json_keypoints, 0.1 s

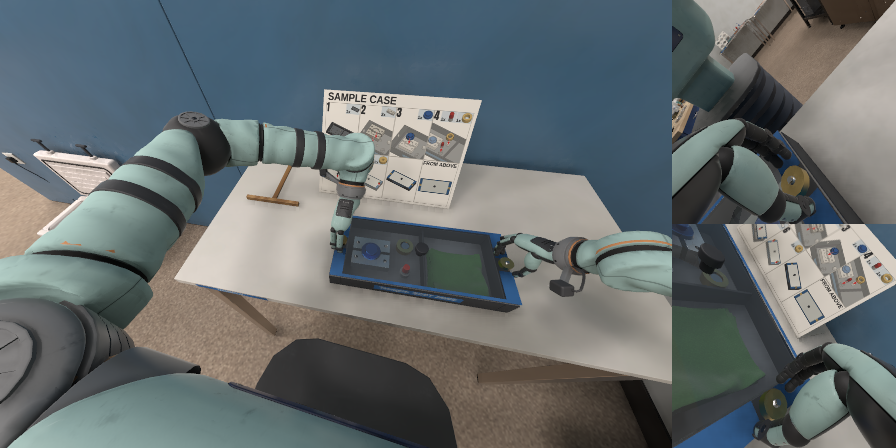R 435 -296 927, -1 -1 -100, 88 47 -1, 43, tips 13 11 105, 18 67 106, 3 68 105. L 411 94 927, 0 0 -100, 100 0 0, 44, tips 13 -11 105, 18 -68 106, 3 -68 106. Base. Head 14 49. Camera 114 18 1400, 57 16 -80, 25 -97 -2
{"right": {"points": [435.8, -294.8, 1046.6, 406.9, -310.6, 927.0, 462.8, -280.8, 926.3], "thumb": [12.6, 11.5, 104.7], "index": [17.9, 67.3, 105.5], "middle": [3.2, 67.5, 105.4]}, "left": {"points": [411.8, 94.1, 1046.6, 443.2, 94.4, 926.4, 379.1, 94.3, 926.7], "thumb": [12.9, -11.1, 104.8], "index": [17.7, -67.9, 105.7], "middle": [3.1, -67.9, 105.5]}, "base": [0.0, 0.0, 0.000], "head": [0.249, 0.849]}

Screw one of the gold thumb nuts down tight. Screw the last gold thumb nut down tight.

{"right": {"points": [436.0, -295.7, 1040.8, 407.2, -311.5, 921.1, 463.0, -281.9, 920.5], "thumb": [12.5, 11.6, 104.7], "index": [17.9, 67.1, 105.5], "middle": [3.2, 67.3, 105.3]}, "left": {"points": [411.0, 93.4, 1040.4, 442.5, 93.7, 920.3, 378.5, 93.6, 920.5], "thumb": [13.2, -10.8, 104.7], "middle": [3.1, -68.3, 105.4]}, "base": [0.0, -0.1, 0.000]}
